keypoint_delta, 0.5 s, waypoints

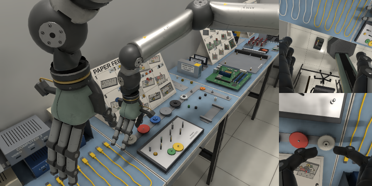R -50 552 578, 0 100 -2, -53 -1 -85, 28, tips 0 -24 129, 23 103 129, 0 22 131, -23 100 131. L -115 305 285, 0 100 0, 49 0 87, 126, tips 0 76 145, 23 -74 147, 0 -74 147, -23 -74 147. Base. Camera 1426, -3 55 84, 100 5 0

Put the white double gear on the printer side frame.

R488523508499500497491499503t500500500i500500500m500499500r500503498 L500500500 B500500500
